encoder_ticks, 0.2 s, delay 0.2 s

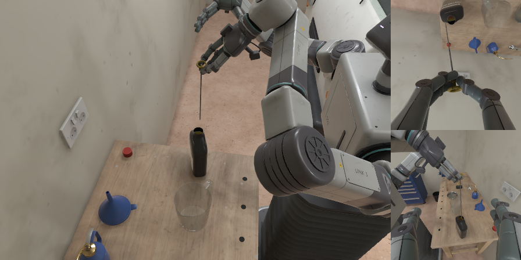R joints 64 45 -17 95 -63 90 -126, 478 -182 509, 8 92 -39, 100 -8 2, 126, tips 0 -75 146, 12 74 147, -12 74 147. L joints 127 22 -82 113 86 -102 2, 502 3 493, 64 8 -76, -8 100 3, 0, tips 0 9 146, 12 -4 145, -12 -12 146. Torso joints 305. Camera 427 670 980, 10 -66 -74, -99 -15 0
2780,2558,1858,3129,1336,3075,617,126,0,-75,146,12,74,147,-12,74,147,3497,2298,1118,3331,3027,888,2075,0,0,9,146,12,-4,145,-12,-12,146,305

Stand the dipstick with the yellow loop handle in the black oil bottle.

2780,2558,1857,3129,1335,3074,616,126,0,-75,146,12,74,147,-12,74,147,3540,2264,1078,3297,3057,913,1971,0,0,5,144,12,-4,145,-12,-5,143,305
